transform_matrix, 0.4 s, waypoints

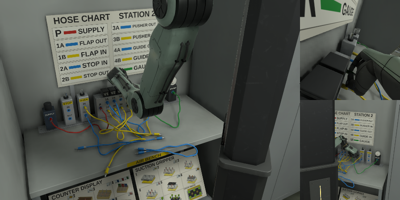R 418 -527 62, 20 -23 -95, -74 -67 0, 0, tips 20 44 128, 25 67 131, 8 54 75, -14 52 67. Base. Camera -57 642 733, 28 -84 -46, -95 -32 0
matrix: 0.640 -0.742 0.200 0.418 -0.706 -0.670 -0.228 -0.527 0.303 0.005 -0.953 0.062; gripper: 0.000; thumb: 0.020 0.044 0.128; index: 0.025 0.067 0.131; middle: 0.008 0.054 0.075; ring: -0.014 0.052 0.067
base: 0.000 0.000 0.000

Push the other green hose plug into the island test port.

matrix: 0.645 -0.737 0.204 0.432 -0.700 -0.676 -0.229 -0.535 0.306 0.005 -0.952 0.063; thumb: 0.026 0.069 0.113; index: 0.031 0.042 0.113; ring: -0.014 0.052 0.068
